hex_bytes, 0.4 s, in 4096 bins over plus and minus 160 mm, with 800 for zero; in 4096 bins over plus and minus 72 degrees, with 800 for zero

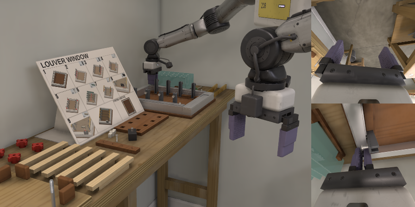R -15 389 1710, 0 100 0, -47 0 -88, 8. L 197 255 624, 0 100 0, 66 0 -75, 94. Base. Camera 453, 0 28 96, 100 0 0

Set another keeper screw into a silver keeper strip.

7FE807832800800800EC7800800800800800800000800800800
